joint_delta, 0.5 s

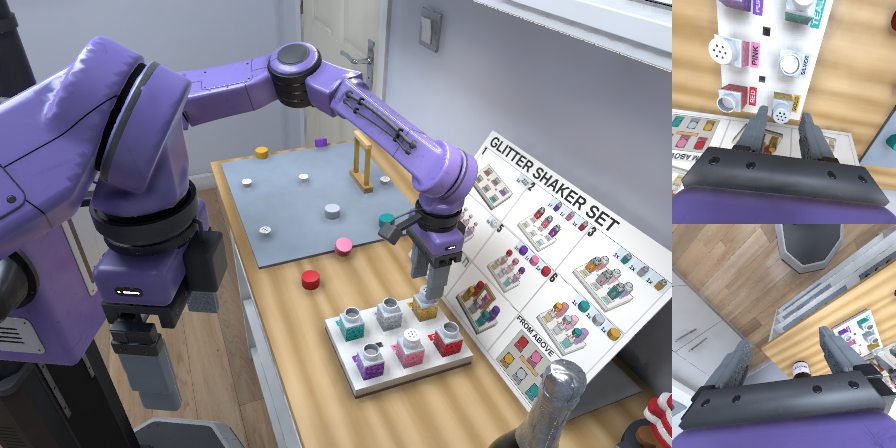R joints 169 65 48 124 -3 -128 98, 335 -261 323, 0 0 -100, 0 100 0, 94. L joints 104 19 69 71 -43 -94 100, 591 88 98, 0 0 -100, -41 91 0, 45. Torso joints 730. Base. Camera 490 -527 654, -7 81 -59, 100 9 1

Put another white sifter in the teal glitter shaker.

R500501500500500499500500 L558760479826525484558500 B500500500
